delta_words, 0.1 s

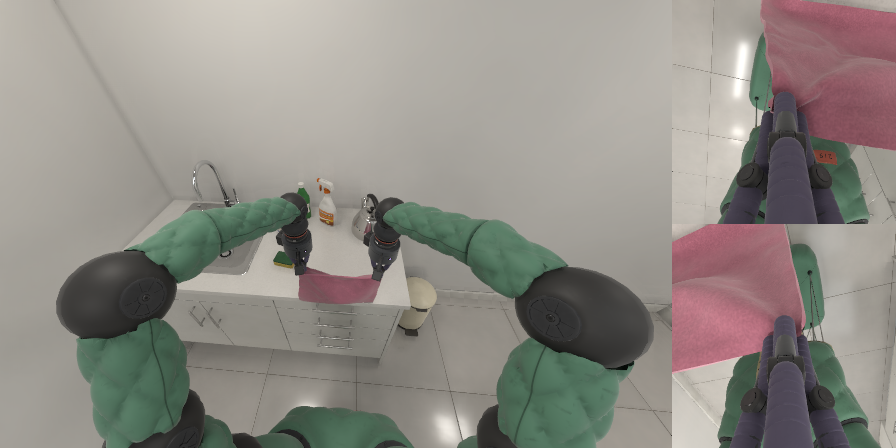R 134 590 420, 0 100 0, 97 0 23, 7. L -111 589 441, 0 100 0, 79 0 61, 6. Camera 856, 0 67 74, 100 0 0

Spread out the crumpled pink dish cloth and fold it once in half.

R down 15 near 5 close 1 L left 1 down 15 near 5 tipaway 0 close 1
